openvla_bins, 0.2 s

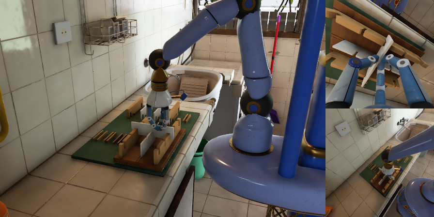R -12 67 1109, 0 92 40, -36 37 -85, 0, tips 0 -10 146, 6 5 144, -4 5 145. Base. Camera 592, 0 -92 -38

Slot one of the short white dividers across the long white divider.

128 138 132 128 128 128 53 128 128 128 128 128 128 128 128 128 128 128 128
